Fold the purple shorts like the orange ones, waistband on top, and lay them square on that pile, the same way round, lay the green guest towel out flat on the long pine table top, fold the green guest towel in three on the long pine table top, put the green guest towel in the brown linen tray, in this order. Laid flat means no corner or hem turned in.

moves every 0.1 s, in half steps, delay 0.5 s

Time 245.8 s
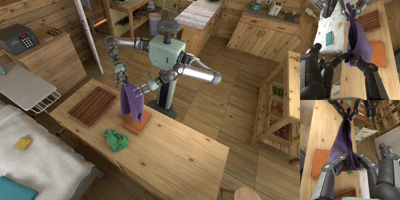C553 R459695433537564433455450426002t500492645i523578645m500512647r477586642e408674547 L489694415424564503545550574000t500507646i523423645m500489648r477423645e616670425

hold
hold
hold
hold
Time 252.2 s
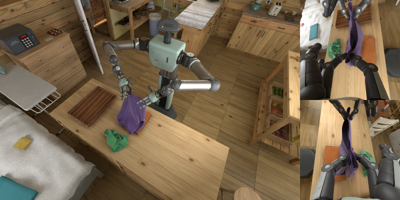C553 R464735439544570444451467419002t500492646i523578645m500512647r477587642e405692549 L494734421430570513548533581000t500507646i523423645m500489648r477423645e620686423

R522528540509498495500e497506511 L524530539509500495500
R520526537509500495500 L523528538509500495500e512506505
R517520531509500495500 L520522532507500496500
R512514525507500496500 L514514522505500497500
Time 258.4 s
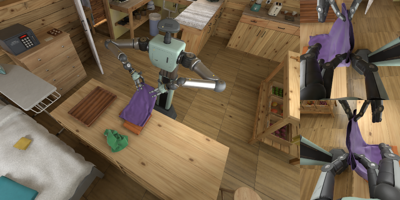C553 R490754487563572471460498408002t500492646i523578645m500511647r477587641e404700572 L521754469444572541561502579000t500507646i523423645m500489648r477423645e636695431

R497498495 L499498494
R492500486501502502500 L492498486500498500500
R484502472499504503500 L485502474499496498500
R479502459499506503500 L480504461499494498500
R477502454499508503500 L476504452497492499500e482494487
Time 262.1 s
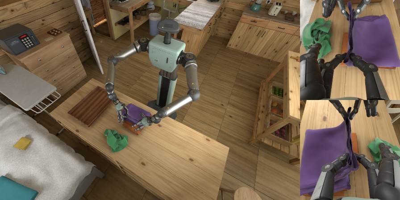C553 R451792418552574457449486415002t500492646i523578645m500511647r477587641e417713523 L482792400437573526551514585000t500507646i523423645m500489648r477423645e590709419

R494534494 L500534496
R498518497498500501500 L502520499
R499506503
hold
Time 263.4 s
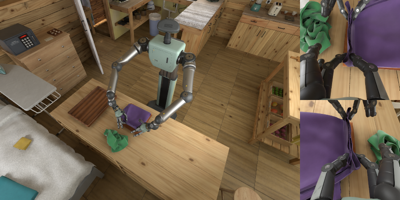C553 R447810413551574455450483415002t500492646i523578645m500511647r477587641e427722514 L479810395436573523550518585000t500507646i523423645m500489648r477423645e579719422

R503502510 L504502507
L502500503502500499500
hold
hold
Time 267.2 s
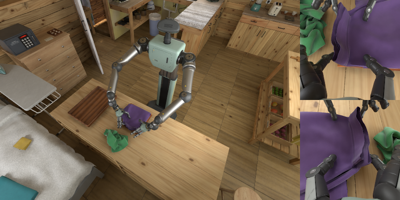C553 R449812416553574459449489414070t500455645i523603629m500543647r477600631e427723514 L480812398439574528551511585070t500544645i523397629m500457647r477400632e577720423

R459470521 L538470474
R462470523 L535468481
R463468525 L530470484497500499500
R463468525497500504500 L525470484496500500500
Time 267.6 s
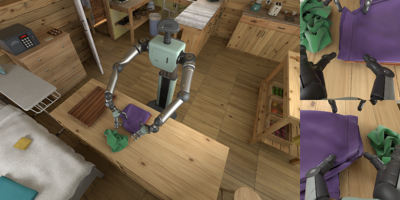C553 R441810413553574459449489414071t500455645i523603629m500543647r477600631e430721509 L481809390439574528551511585070t500544645i523397629m500457647r477400632e573719424

R463468525498502505500 L524468486496500500500
R462466526498502505500e474474523 L524466486495500498500e521474493
R463464525497500506500 L523464487493498499500
R466468526497500506500 L522468490493498499500
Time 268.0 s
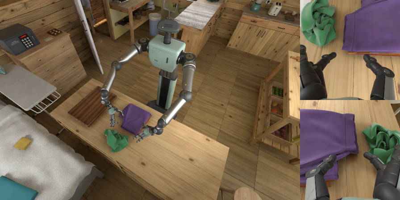C553 R432803417553574459449489414070t500455645i523603629m500543647r477600631e427717511 L488803384438574527551511585070t500544645i523397629m500457647r477400632e576715422

R467466523496500505500 L519466489494500501500
R467466523497500504500 L517464490496500500500
R465466524498500505500 L517464493495500498500
R466468521498500505500 L514464497493500499500
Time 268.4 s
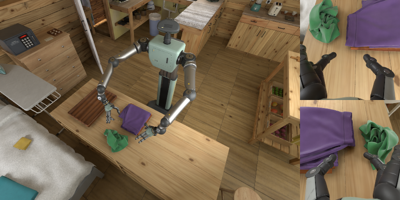C553 R424797422550576458449486415070t500455645i523603629m500543647r477600631e420712518 L493797380439575524551514585070t500544645i523397629m500457647r477400632e583710420

R474472519497500504500 L512470500
R483478514499500503500 L507478501497500499500
R491486509 L504488503
hold
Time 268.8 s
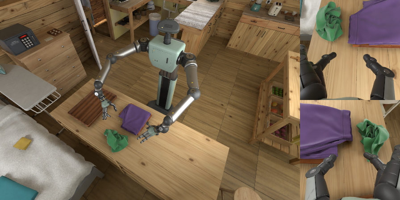C553 R416790426547577456450482416070t500455645i523603629m500543647r477600631e415707524 L497790377439576520550518585070t500544645i523397629m500457647r477400632e589705419

L501498502
R501498502
R502498503498500501500
hold
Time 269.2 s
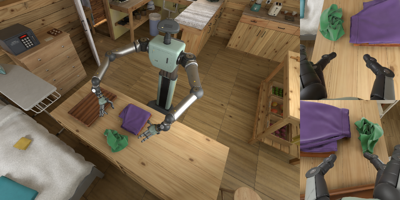C553 R410784429544577455450479416070t500455645i523603629m500543647r477600631e413704529 L499784376439577517550521584070t500544645i523397629m500457647r477400632e593701418

hold
R511498512498500501500t500502500m500498500r500502498 L504498516497500502500t500498500m500502500r500497498
R525500525496502505500t500505500m500495500 L508498535492500502500t500495500m500505500
R540498539493502508500 L513500557489498501500e554498507
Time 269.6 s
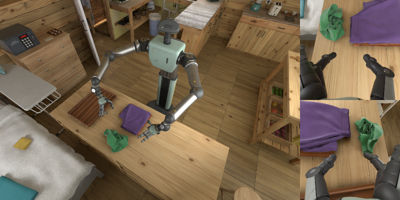C553 R410784429544577455450480416070t500455645i523603629m500543647r477600631e413703529 L499784376439577518550521584070t500544645i523397629m500457647r477400632e594701418

R551496552490502510500t500505500m500495500 L516500574488498502500t500495500m500505500
R555498554490502510500t500505500m500496500 L515502581487498505500t500499500m500501500
R557502553490500510500t500505499i500499501m500492499r500502498 L515506581485498506500t500494500i500501502m500509499r500501501
R558502548488500511500t500501500i500500501m500499500r500503497 L513504577484498504500t500499500i500500501m500501500r500499500
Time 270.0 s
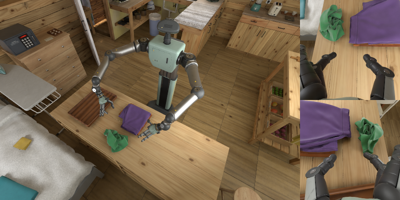C553 R411785431544577454450478416069t500456645i523603629m500543647r477600631e412703531 L499784378438577516550522584069t500544645i523397629m500457647r477399631e595701418

R558504550488502511500t500502500m500497500e493502561 L511504578486500503500t500497500m500504500e541504512
R558502550490502510500t500500501m500502500 L510504579486500503500t500499500m500499500
R558502548490502510500t500501500m500501500r500503498 L509504578484498504500
R560508547488502511500i500501499 L509508578482498505500i500499499
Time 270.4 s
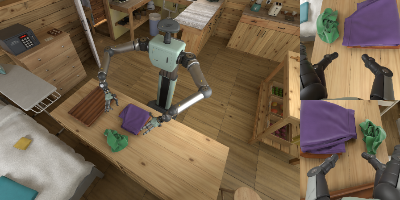C553 R422785441537577448451469419059t500461645i523603629m500537647r477600632e406705549 L502785394436577508548532582060t500540645i523397629m500462647r477398629e610701420

R560512547486502512500r500504496 L508510576482498505500i500498498e521514509
R561520544484502513500r500502498 L507518574483498507500
R560528542484502513500 L508524571482498508500
R559534540486502512500 L509532570481498506500
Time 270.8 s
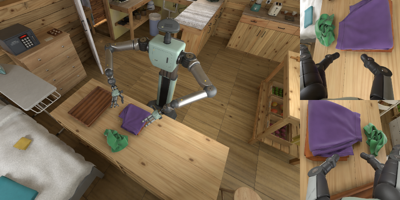C553 R434785451529576441453458422054t500463645i523602630m500535646r477599632e404706563 L504786410434575498546542578054t500537645i523399630m500465647r477398630e620703423

R557536537485502510500e507528512 L507536567482498505500
R554542536485502510500 L505542563483498507500e492552511
R553544534486502512500 L506546561483496507500
R550546532486502512500 L505546559483496507500
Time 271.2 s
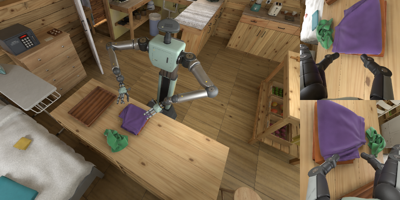C553 R447789460521572433457446428054t500463645i523601630m500535646r477602629e405709573 L506789426431571487543554572055t500537645i523399631m500465646r477398630e626707426

R549548530485504510500 L506548556483498507500
R539542524487504510500 L506540547485498506500
R527528515490502508500 L504526532489498504500
R516514507 L503514517
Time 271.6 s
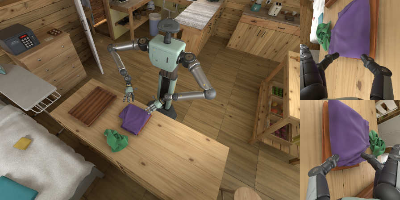C553 R459798468514566426461435435054t500463645i523601630m500535646r477603629e407715577 L507798439428566477539565565055t500537645i523399631m500465646r477398630e626717429

hold
hold
hold
hold
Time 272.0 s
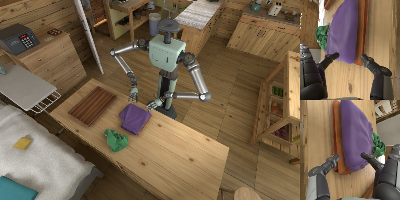C553 R468807473507560420465427442054t500463645i523601630m500535646r477603629e411727576 L508807450426560469535573558055t500537645i523399631m500465646r477398630e623732433

hold
hold
R502498499
hold
hold
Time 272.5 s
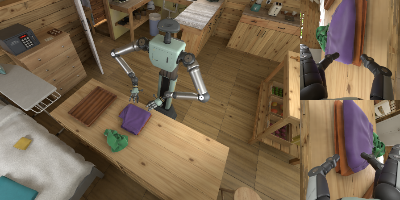C553 R469808473506559420466426443054t500463645i523601630m500535646r477603629e412730576 L508808451426559468535574557055t500537645i523399631m500465646r477398630e622736435

hold
R500502496 L498500497e492496493
R496504489 L492502490
R492504482 L487504484
R489504476 L483506482
R486506476 L482506480
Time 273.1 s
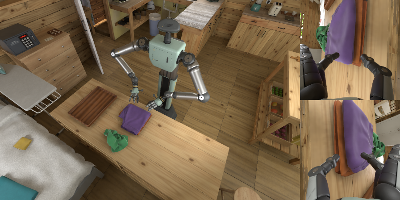C553 R469808473506559420466426443054t500463645i523601630m500535646r477603629e412730576 L508808451426559468535574557055t500537645i523399631m500465646r477398630e622736435

R488506479 L484506479
R490504483 L489506483
R493500488 L492502490
R496500493 L495500496
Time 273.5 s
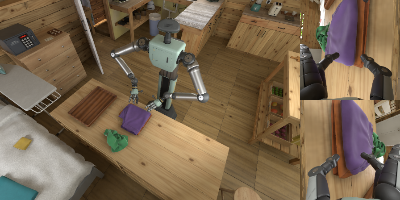C553 R468809470506559420466426443054t500463645i523601630m500535646r477603629e412731574 L506809448426559468535574557055t500537645i523399631m500465646r477398630e620735434

hold
hold
hold
R501500502t500503500m500497500 L503502501t500496500i500498498m500503500r500499499
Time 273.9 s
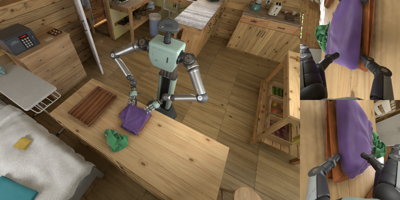C553 R465811465507559420466426443054t500463645i523601630m500535646r477603629e412731571 L503811444426559468535574557055t500537645i523399631m500465646r477398630e618735432

R501504502t500507500m500493500 L503504501t500493500m500507500
R500506500t500510500m500490500 L503504501t500490500m500510500
R500504500t500511500m500489500 L501504502t500489500m500511500
R502502499t500506499i500500499m500492498r500499501 L501506502t500494499i500499499m500508499r500500499
R502502499t500501500i500501499m500499500r500501500 Lt500499500i500498498m500501500r500499499
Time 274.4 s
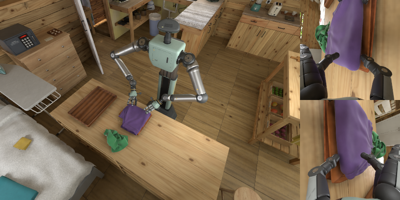C553 R465811464507559420466426443054t500463645i523601630m500535646r477603629e412731571 L502811444426559468535574557055t500537645i523399631m500465646r477398630e617735432

R500504500t500502500m500499500 L503504501t500498500m500501500r500498498
R500504500t500503500m500496500r500499500e499498489 L503504501t500495499m500506499r500497497e494498497
Rt500511497i500500499m500484495r500496503 L501502502t500488497i500501500m500518495r500501500
Rt500502500i500503498m500499500r500500499 Lt500498500i500497497m500501500r500497497
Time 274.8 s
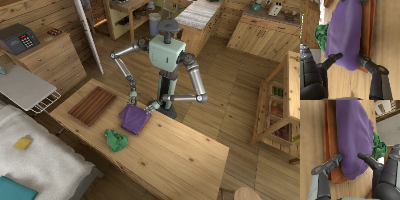C553 R464812464507559420466426443036t500472645i523601630m500525646r477603629e412732570 L502812444426559468535574557035t500528645i523400631m500475646r477399631e617735432

Rt500505499i500502498m500495499r500502498 Lt500497500i500497497m500502500r500497497
Rt500497501m500507503 Lt500495499i500498499m500504499r500498498
Rt500498501i500503497m500504502r500505495 Lt500495499i500503502m500506499r500503502
R501500502t500501501m500500502 Lt500489497m500514495r500503502
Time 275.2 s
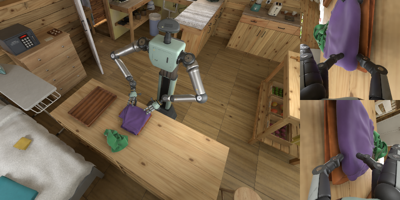C553 R464813464506559419466426443030t500475645i523600631m500522646r477601631e412732569 L502813444426559468535574557028t500525645i523401632m500479646r477400632e617735432

R501502502t500503501m500496501 L501500502t500483493i500505504m500523489r500502502
R501502502m500495500 L501502502t500481492i500507505m500525487r500501501
R501502502t500504500m500494499 L501504502t500483493m500522489r500501500
R501502502t500505500m500494500 L503504501r500502501
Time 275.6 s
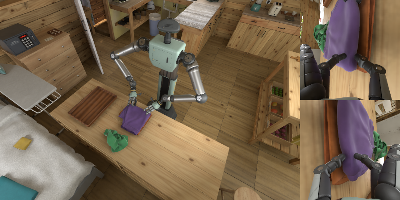C553 R464813464506559420466426443022t500478644i523599632m500518646r477598634e412732569 L502813444426559468535574557016t500519644i523402633m500485645r477403634e616735432

R503504501t500505500 L503502501t500483493i500505503r500502501
R502504499t500505500m500495500 L502502499t500482492i500505503m500522488r500505503
R500504500t500505500m500494499 L500504500m500523488r500506503
Rt500505500m500494499 L500504500i500504502m500523487
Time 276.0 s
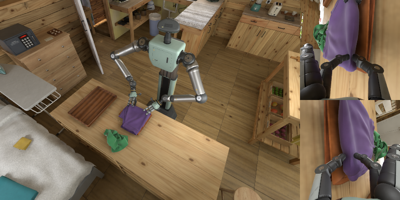C553 R464813464507559420466426443019t500480645i523599633m500516647r477598633e412732569 L502813444426559468535574557003t500514642i523408638m500493642r477408638e616735432

R501504502t500505500m500494499 L500504500r500504502
R501504502t500505500m500494500 Lt500482491m500524487r500505502
R500504500t500506499m500498499 L501504502i500502501r500505502
Rt500506500 L501504502i500503501
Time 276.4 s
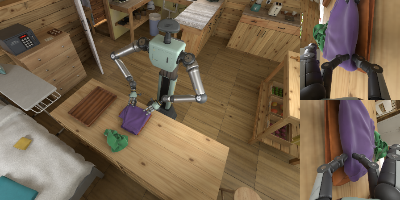C553 R464814464507559420466426443009t500485645i523599633m500512647r477598633e412732569 L502814443426559468535574557002t500513643i523414642m500493643r477412641e616736432

Rt500507499 Lr500503501
hold
Rt500507499 Li500502501
Rt500507497m500488495r500504496 Li500502501
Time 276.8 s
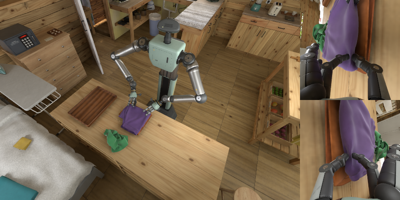C553 R464815464507559420466426443005t500488646i523599633m500511648r477598633e412733569 L502815443426559468535574557002t500513643i523417643m500493643r477419643e616736433

Rt500515492i500501499m500475488r500502499
Rt500522487i500498502m500464480r500498501
Rt500523486i500495504m500463478r500495503
Ri500494504r500494505
Ri500494504m500464479r500493504
Ri500495504r500493504
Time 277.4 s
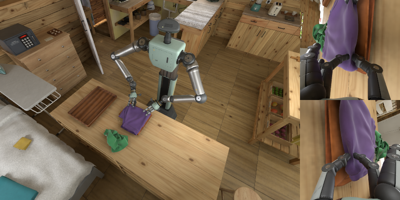C553 R464816464506559420466426443004t500492646i523599633m500514648r477598633e412733568 L502815443426559468534575557002t500513643i523421645m500493643r477422645e615736433

Ri500493504r500493504
Rr500493504
Ri500496502r500493504
Ri500496502r500493504
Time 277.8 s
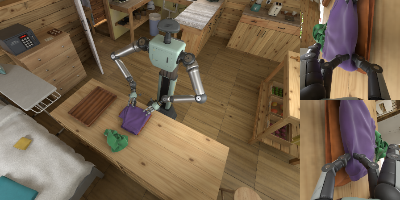C553 R464815464506559420466426443002t500493645i523594636m500513647r477594636e412733568 L502815443426559468534575557002t500513643i523422645m500493643r477422645e615736433

R502500503i500495502r500494503 L502502503
R501498506 L503502505
R503498510i500496502 L503500510
R505498513i500497501 L504500511
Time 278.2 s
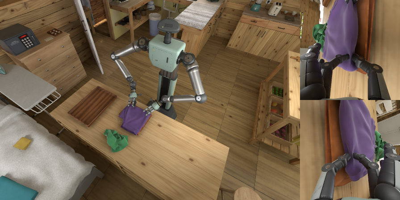C553 R464815464506559420466426443002t500493645i523586641m500513647r477586641e412733568 L502815443426559468534575557002t500513643i523422645m500493643r477422645e615736433

R507498517 L505498513
R505498518i500498501 L505498513
R505498518 L503498514
R505498518 L503498514
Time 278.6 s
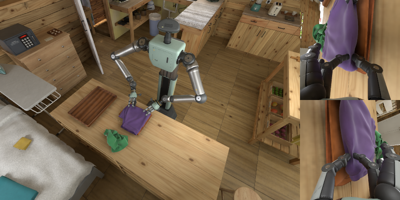C553 R464815464507559420466426443002t500493645i523581644m500513647r477579645e412733569 L502815444426559468534575557002t500513643i523422645m500493643r477422645e616737433

R503498519 L504498516
R503498519 L506498515
R503498514 L505498513
R504498511 L506498510
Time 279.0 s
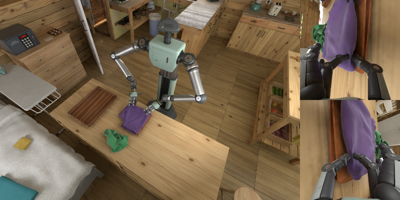C553 R465815467506559420466426443002t500493645i523578645m500513647r477578645e412733571 L503815446426559468535574557002t500513643i523422645m500493643r477422645e616737433

L504498507
hold
L501498502
hold
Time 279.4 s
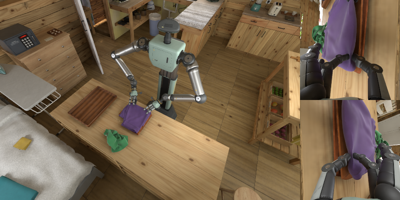C553 R466815470506559420466426443002t500493645i523578645m500513647r477578645e413733573 L503815449426559468535574557002t500513643i523422645m500493643r477422645e616739434

hold
Rt500517490i500503498m500469483r500503499 Lt500485493i500497499m500519490r500497499
Rt500501496i500513493m500488493r500513493 Lt500499498i500487493m500503498r500487493
Rt500483499i500518489m500508498r500517490 Lt500512501i500482489m500485503r500480489
Rt500481500i500519489m500515500r500516490 Lt500516501i500484490m500479503r500482489
Rt500477500i500515489m500519501r500513491 Lt500518502i500487491m500477503r500485489
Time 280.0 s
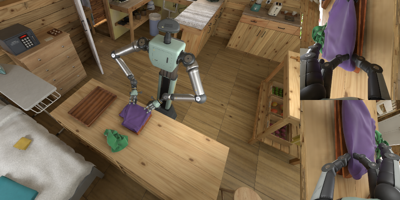C553 R466815471506559420466426443002t500493645i523577645m500513647r477578645e413733574 L504815450426559468535574557002t500513643i523422645m500493643r477422645e616739435

Rt500486500m500513501r500510492 Lt500511501i500491493m500487501r500493494
R501498502t500493500m500505500r500506495 Lt500505501m500496501r500496496
Li500497497r500496497
Rm500499500 Lm500501500
hold
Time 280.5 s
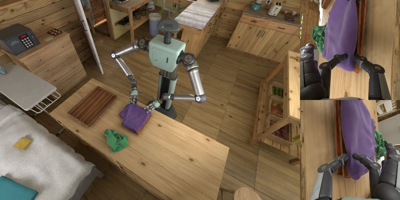C553 R466815471507559420466426443016t500483645i523593636m500517646r477593637e413733574 L504815450426559468535574557019t500520644i523407637m500484645r477404635e616739435

Rt500501500 Li500497497r500499499
hold
hold
R504492511 L511492508
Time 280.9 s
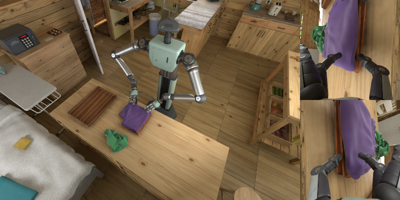C553 R466815472506559420466426443041t500470645i523602629m500529647r477602629e413733574 L504815450426559468535574557041t500530645i523398630m500471647r477400632e616739435

R506484524 L520486516e512494500
R503474537502500499500 L530476520i500497497
R494464542503500498500 L535466517502500499500
R481460540508502498500 L533460509507498496500
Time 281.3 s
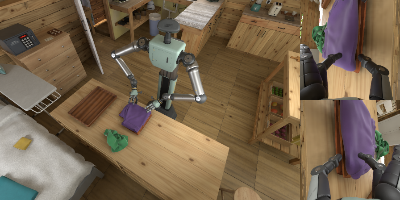C553 R466815472506559420466426443040t500470645i523602629m500528647r477603629e413733574 L504815450426559468535574557040t500530645i523400631m500472646r477397629e616739435

R471460534511502496500 L527458499511498491500
R464460529513500495500 L526458490511498491500
R463460528513500495500 L528458484511498491500e533434486
R460458527513502495500 L531460485511500491500
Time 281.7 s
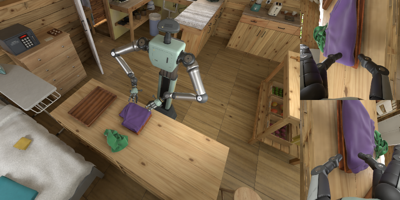C553 R466811477507560420465426442040t500470645i523602629m500528647r477603629e412730578 L508811453426560468535574557040t500530645i523399631m500472646r477398629e619738435

R459460525512502493500 L531462485511500491500
R456460524510500494500 L531462483511498491500
R455464523511500496500 L532462480510498492500
R453466519511502496500 L530464476510500492500
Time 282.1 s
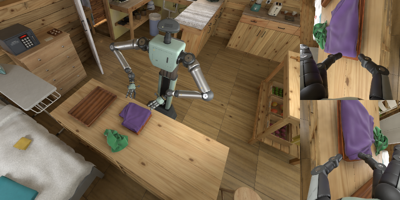C553 R460803485508566425463433436040t500470645i523602629m500528647r477603629e410718588 L514802452430566471538568563040t500530645i523399631m500472646r477398629e627729434

R451466516511502496500 L529466475510500492500
R448466513511500496500 L528468473510500492500
R450468509509500495500 L529472475508500493500
R460474506507500496500 L525478479506498494500
